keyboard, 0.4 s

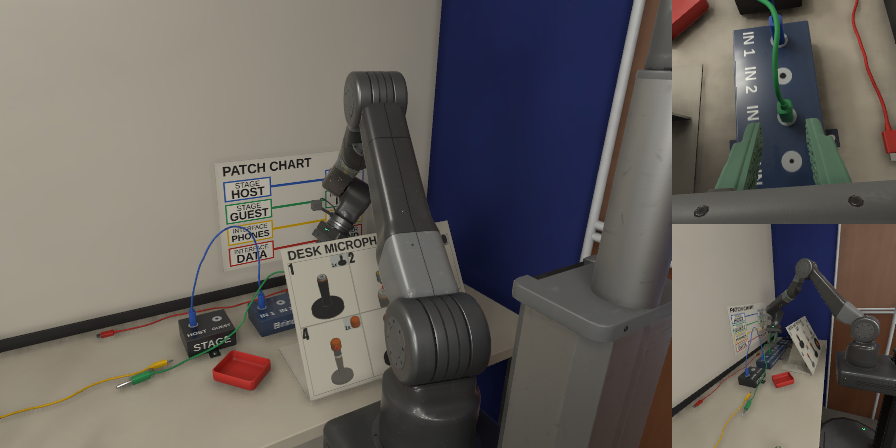R -61 510 1059, -54 79 -30, -46 2 89, 34. Base. Camera 631, 0 34 94, 100 -1 0

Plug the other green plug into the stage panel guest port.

> d4 r35 s2 k7 e10 l4 x3
